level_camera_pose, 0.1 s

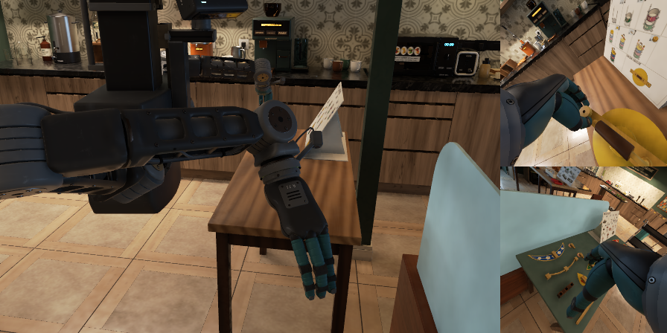R 96 385 546, 13 99 5, 27 1 -96, 96, tips 15 -12 123, 21 106 124, 4 106 125, -13 107 122. L 74 462 1740, 0 100 0, -12 0 -99, 22, tips 15 -29 124, 24 -65 125, 6 -66 125, -9 -40 65. Base. Camera 1438, 0 38 93, 100 0 0
R524596387513599505527501404096t500500500i500500500m500500500r500500500 L518615685500600500488500401022t500500500i500500500m500500500r500500500 B500500500

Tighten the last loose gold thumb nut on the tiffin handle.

R524596386 L519616685500600500467500406006t501490497i500503498m500504498r500500497
